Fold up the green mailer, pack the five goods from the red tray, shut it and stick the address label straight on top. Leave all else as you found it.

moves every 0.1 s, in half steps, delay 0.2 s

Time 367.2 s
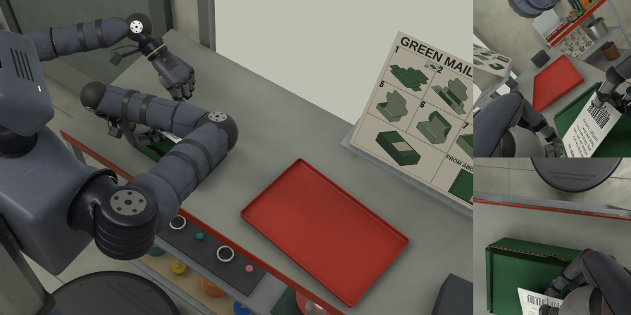C556 R458814479588537529468592478000t515535624i516557626m507543574r490540566l479539560e493765442 L468809499521595478431530565000t514458624i517450625m506456566r491460559l479460553e367776514

R504502500i500501499 Lm500499498r500499498l500499499
Ri500502499 Lt503489496i501511496m500500499r500499499
Ri499503500 Lt502492498i500506498m500501502r500500502l500501501
Li501507498m500501504r500500503l501501503
Ri499502501 Lt503487496i502511496r500500503
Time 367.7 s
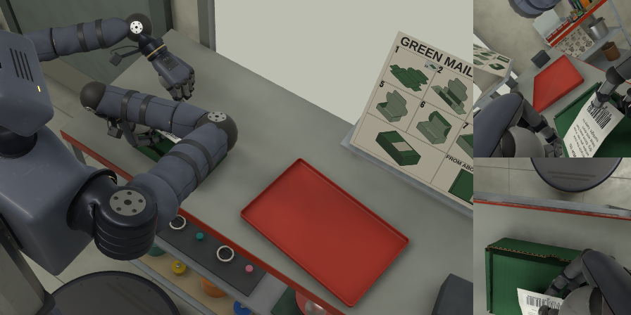C556 R458814479588537529468592478001t515534624i516557625m507544574r490540566l479539560e493765442 L469809499521595478430530565000t513459624i517450625m506455563r490458557l478458552e367777514

Lt503483494i503516494r500500501
Ri500501500 Lt503481492i503518492m500499499r500500499l500500499
Lt503486495i503513495
Lt503485494i502514494
Lt504480492i503520491m500500499r500499499
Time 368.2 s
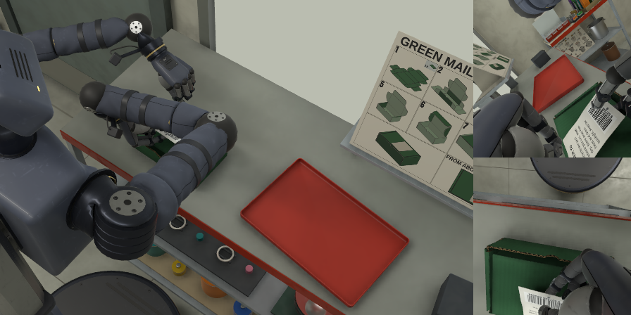C556 R458814479588537529468592478002t515534624i516560625m507544574r490540566l479539560e493765442 L469809499521595478430530565000t513458624i517449625m506456566r490458559l479459554e367777514

Lm500500499r500499499l500499499
Lt504479491i504521490m500500498r500499498
Ri499500501 Lt505481492i504520491l500499499
hold
Lt505480492l500500499
hold
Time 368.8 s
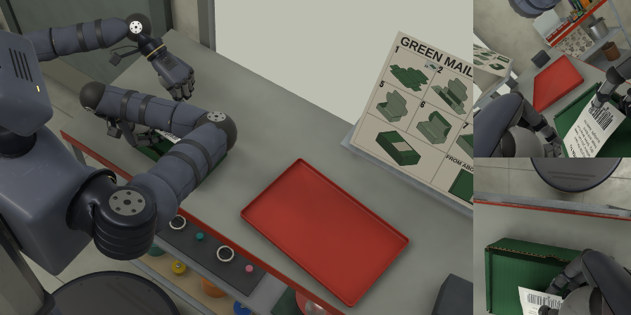C556 R458814479588537529468592478003t515534624i516560625m507544574r490540566l479539560e493765442 L469809499521595478430530565000t512457624i517450625m506455564r490457557l478458552e367777514

hold
Ri500500499 Lt505481492
hold
Ri500500499
Lt505480492
